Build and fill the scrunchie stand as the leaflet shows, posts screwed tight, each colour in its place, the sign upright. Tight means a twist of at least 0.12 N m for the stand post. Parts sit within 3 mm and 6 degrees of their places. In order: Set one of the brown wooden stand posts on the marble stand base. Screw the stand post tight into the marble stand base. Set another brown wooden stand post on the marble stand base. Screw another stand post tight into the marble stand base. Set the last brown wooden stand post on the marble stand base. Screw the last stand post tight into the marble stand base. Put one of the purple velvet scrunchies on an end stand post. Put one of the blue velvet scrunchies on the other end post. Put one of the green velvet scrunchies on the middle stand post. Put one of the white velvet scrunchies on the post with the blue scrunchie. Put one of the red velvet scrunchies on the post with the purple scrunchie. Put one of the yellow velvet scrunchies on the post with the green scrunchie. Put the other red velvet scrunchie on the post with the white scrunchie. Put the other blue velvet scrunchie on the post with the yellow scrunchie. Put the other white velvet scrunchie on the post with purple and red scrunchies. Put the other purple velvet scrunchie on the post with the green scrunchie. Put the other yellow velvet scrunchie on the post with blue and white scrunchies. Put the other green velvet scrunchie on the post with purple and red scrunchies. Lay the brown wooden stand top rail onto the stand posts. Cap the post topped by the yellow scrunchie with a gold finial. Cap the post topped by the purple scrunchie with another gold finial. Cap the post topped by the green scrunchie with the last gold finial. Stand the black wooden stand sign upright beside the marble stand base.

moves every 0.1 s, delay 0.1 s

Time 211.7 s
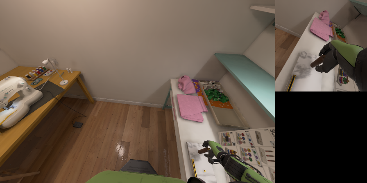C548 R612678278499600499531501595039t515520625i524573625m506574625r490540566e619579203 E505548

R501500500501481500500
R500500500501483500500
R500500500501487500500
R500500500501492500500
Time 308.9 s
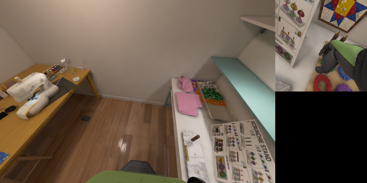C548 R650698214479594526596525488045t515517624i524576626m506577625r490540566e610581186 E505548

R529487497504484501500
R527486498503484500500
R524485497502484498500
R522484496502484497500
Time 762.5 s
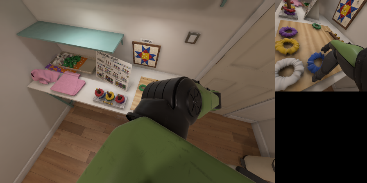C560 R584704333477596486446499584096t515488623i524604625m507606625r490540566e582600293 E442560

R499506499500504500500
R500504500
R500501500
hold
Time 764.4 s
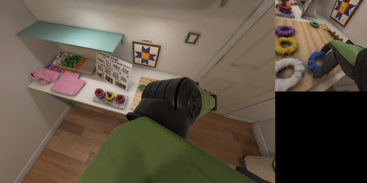C560 R584705333477596487449499586083t515499624i524598626m506595625r490540566e580602293 E442560

Rt500511501i500496501m500493500
Ri500495501m500492500r500500497
Rm500491500r500500497
Rt500510501
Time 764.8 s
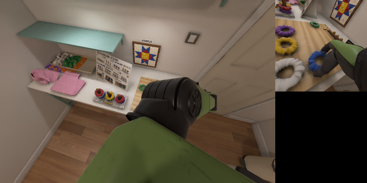C560 R584705333477596487449499586080t515501625i524596626m506595625r490540562e580602293 E442560

Ri500497500r500500497
Rr500501497
R500498500500499500500
R500496500500497500500
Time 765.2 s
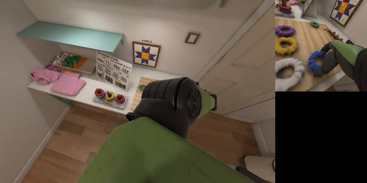C560 R584705333477596487448499586079t515500625i524595626m506594625r490541558e580602293 E442560

R499492500500495500500m500493500r500501498
R499488500500492500500
R500484500499490499500
R500483500499490499500r500501499
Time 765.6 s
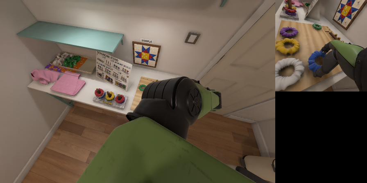C560 R584701333479597484440500580079t515500625i524595626m506594625r490542556e584596294 E442560

R498485501498491498500
R493488502497493497500
R486491503497493497500
R479492505497493497500
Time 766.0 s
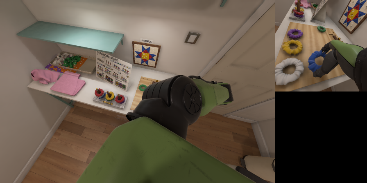C560 R581696334485597479431505572079t515500625i524595626m506594625r490543556e589587298 E442560

R471493506498494498500
R463494506498494500500
R458494506499494501500
R454493507499494502500
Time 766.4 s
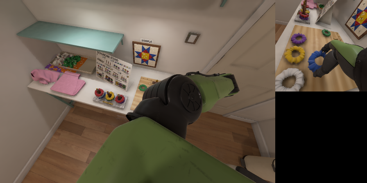C560 R567693336488596476425508565079t515500625i524595626m506594625r490543556e589581305 E442560

R452493506500495502500
R451493504500496502500t499510501
R450493503501497502500
R450492504501498502500
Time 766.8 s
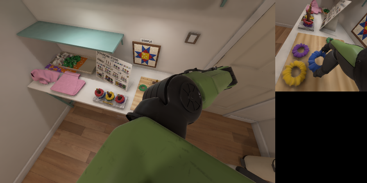C560 R546690338488596475421505561079t515500625i524595626m506594625r490543556e587578311 E442560

R450491504502499502500
R451489504502500502500
R452488504503502503500
R453488504504503503500
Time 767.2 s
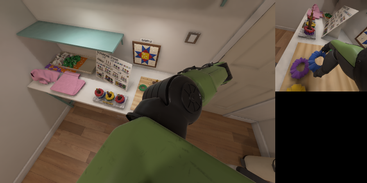C560 R525685340485596478421501561079t515500625i524595626m506594625r490543556e584578315 E442560

R453487503504504503500
R453484503504505503500
R453482504504506503500
R454481506504508503500
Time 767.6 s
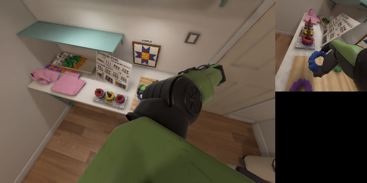C560 R505679342480597485425495566079t515500625i524595626m506594625r490543556e582582316 E442560

R455481506505509504500
R456480506504510505500
R456479506504512506500
R455478505503513507500
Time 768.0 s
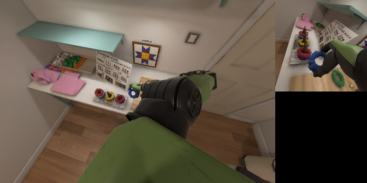C560 R486670345472596495437486577079t515500625i524595626m506594625r490543556e578592312 E442560

R455480504502513507500
R456483505500513507500
R455486505499513507500
R453488506498512506500
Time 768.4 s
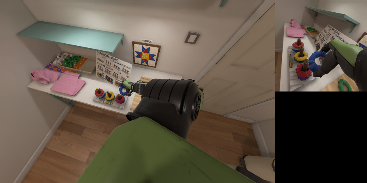C560 R467662347462592502455480587079t515500625i524595626m506594625r490543556e566611303 E442560

R451492506496511504500
R451497505495510501500
R453501505494507498500
R457506505493505496500
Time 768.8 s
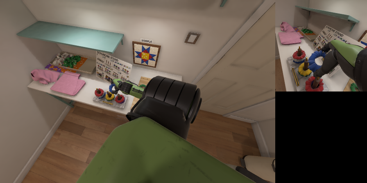C560 R446661349460592501468485594079t515500625i524595626m506594625r490543556e542627295 E442560

R464508504493503494500i499497501
R472509503493501493500
R481507502495500494500
R489505501497499495500
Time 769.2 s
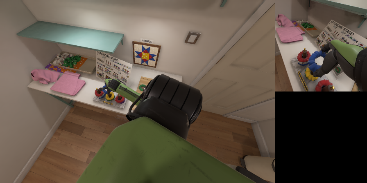C560 R434665350469595493470497595079t515500625i523595627m506594625r490543556e522630295 E442560

R495503500498499497500
R498501500
hold
hold
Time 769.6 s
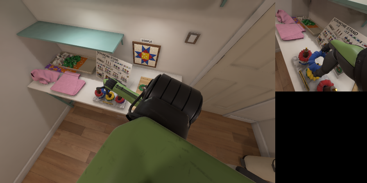C560 R432665350471595491469500595079t515500625i523595627m506594625r490543556e519630295 E442560

hold
R501501500499502501500t501509500
R501503500498504502500
R501503500497505503500
R501502500497506503500
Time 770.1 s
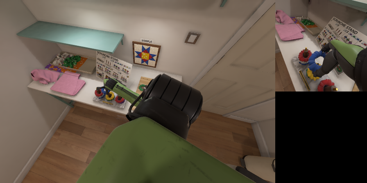C560 R433666350469595490473501596079t515500625i523595627m506594625r490543556e519630295 E442560

R501503500496507504500
R500504500495508505500
R500503500495508505500
R500504500496507504500
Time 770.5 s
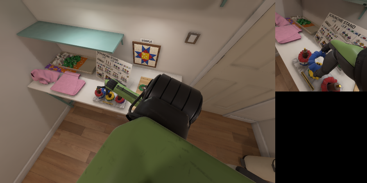C560 R433667350462592488483506598079t515500624i523595627m506594625r490543556e520630294 E442560

R501510500497504503500
R501517500
R501522500t499510501m501493500
R500524500500498500500
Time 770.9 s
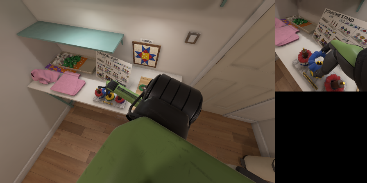C560 R433673350458590487488509599079t515500624i523595627m506594625r490543556e520631293 E442560

R500524500
R500524500500498500500
R501524500
R501522500500499500500
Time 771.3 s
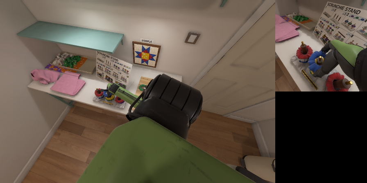C560 R433683350459590486485509599079t515500625i523595627m507594625r490543556e519631292 E442560

R500518500500499500500
R500513500
R500507501
hold
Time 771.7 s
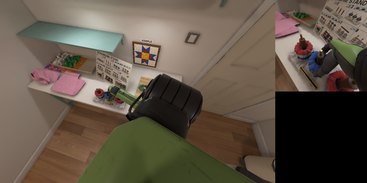C560 R433690350459590485484509598079t515500625i523595627m507594625r490543556e517631292 E442560

hold
hold
hold
Rt500507501i500498500m500495500
Rt500502500i500499500m500498500
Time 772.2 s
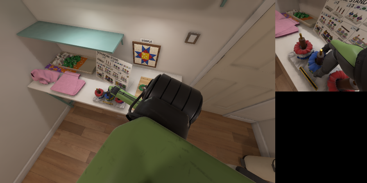C560 R433690350459590485484509598079t515500625i523595627m507594625r490543556e517631292 E442560

Rt500499500i500501500m500501500
Rt500498500i500503500m500502500
Rt500497500i500502500m500504500
Rt500496500i500504499m500504500
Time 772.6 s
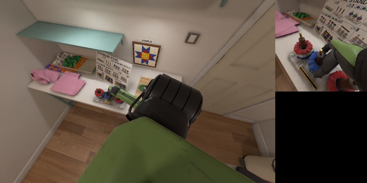C560 R433690350459590485484509598084t514498625i523598626m507596626r490543556e517631292 E442560

Rt500491499i500506499m500510500r500498504
Ri500507499r500497506
Rt501494499i500505499r500498508
hold
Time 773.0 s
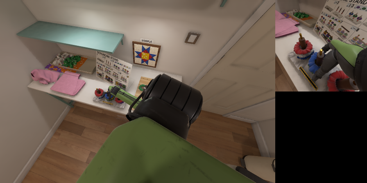C560 R433690350459590485484509598096t515489623i523604625m507606626r490540561e517631292 E442560

Ri500501500r500500504
hold
Rr500500502
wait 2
R500495499i500502499
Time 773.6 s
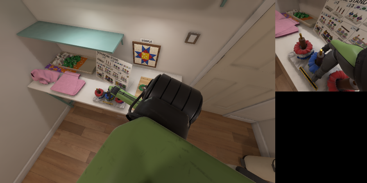C560 R433690350459590485484509598096t515488623i523604625m507606626r490540566e517631292 E442560

R500490499
R500483500500501500500
R500478500
R500474500500501500500
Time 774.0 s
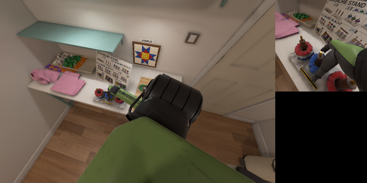C560 R433685350459590486485509598096t515488623i523602626m507606626r490540566e519631292 E442560

R499474500500502500500
R499479500501502501500
R500485499501501503500
R502492498503500506500
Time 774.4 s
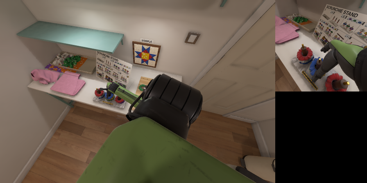C560 R433675351457590487487508599096t516488623i523602626m507606626r490540566e521631293 E442560

R503496499504499509500
R507498498506498511500
R512499497506498512500
R523501495507496513500
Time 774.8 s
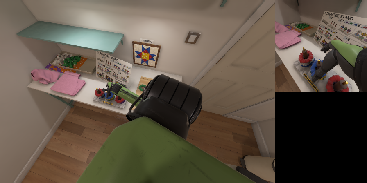C560 R435673350446584492485499599096t516488623i523602626m507606626r490540566e530630291 E442560

R533502493508494513500
R541504490507493511500
R545506488505492508500
R546509488504491504500
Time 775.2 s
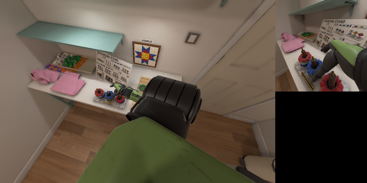C560 R449674347433574495477487596096t516488623i523602626m507606626r490540566e551624290 E442560

R547510488503490502500
R547511486502490501500
R547510485502489500500
R546509486502489499500
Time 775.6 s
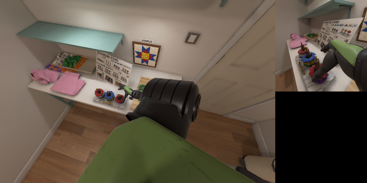C560 R469678341433573488464482591096t516488623i523602626m507606626r490540566e568614292 E442560

R545509487502489498500
R545509487501489498500
R546508487501490499500
R547508488500490499500
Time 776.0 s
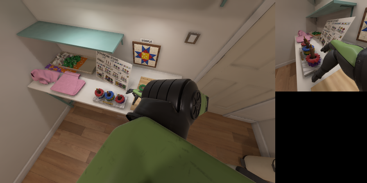C560 R488682335437575479449480584096t515488623i523602626m507606626r490540566e578604295 E442560

R547507488501491498500
R547506490501491498500
R547505491500492498500
R547505490500494498500
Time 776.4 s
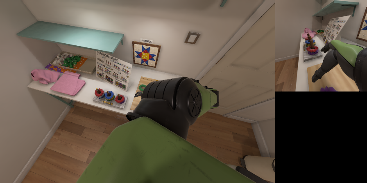C560 R508685330442576472438481576096t515488623i523602626m507606626r490540566e583596297 E442560

R546505488500495498500
R546504488499496498500
R547503488499496498500
R547503486500497497500
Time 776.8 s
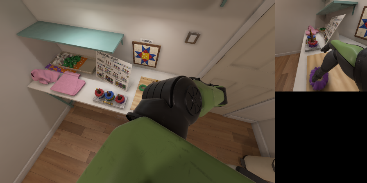C560 R529687325446578468433483572096t515488623i523602626m507606626r490540566e587592296 E442560

R547504485500498496500
R545504484501498494500
R544504484502498493500
R544505484503498492500
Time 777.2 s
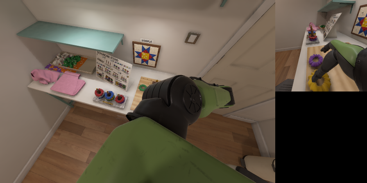C560 R549689319453582467429487569096t515488623i523602626m507606626r490540566e590589292 E442560

R543506484503498490500
R539506484504497489500
R535506485504496489500
R528506488504496490500
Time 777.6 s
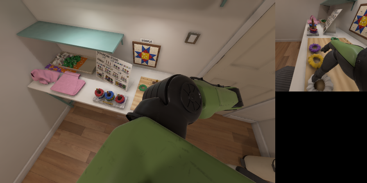C560 R567692312466589471425493566096t515488623i523602626m507606626r490540566e592586289 E442560

R522505491504497491500
R515504494503497493500
R510502496501498495500
R504501498
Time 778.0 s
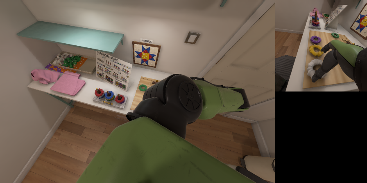C560 R576694309478594474422499563096t515488623i523602626m507606626r490540566e594584287 E442560

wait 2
R500500500
R500500500500500500500
R500502500500501500500
R499505499500502500500
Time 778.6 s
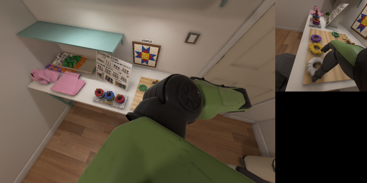C560 R577694309479594474422500563096t515488623i523602626m507606626r490540566e594584287 E442560

R499508498500504500500
R499511498500506500500
R499514498500507500500
R499516498500508500500
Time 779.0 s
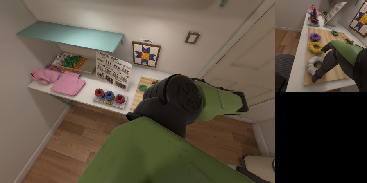C560 R576698308477594476427500568096t515488623i523602626m507606626r490540566e592589284 E442560

R500515499500508500500
R500513500500507500500
R500510500500505500500
R500507500500503500500
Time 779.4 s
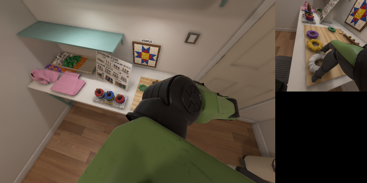C560 R576704308474594478435500576096t515488623i523602626m507606626r490540566e589595281 E442560

R500504500
hold
hold
R500500500m499500500
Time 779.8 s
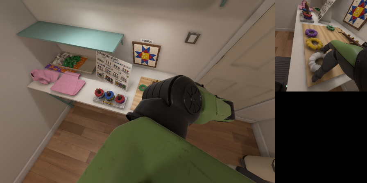C560 R576706308474594479436499577096t516488623i523602626m507606625r490540566e588596281 E442560

Rt500506502i501498500m499496500
Rt499514502i501490500m499488500
hold
Rt500506500m500489500
Rt500495499i500507499m500495500
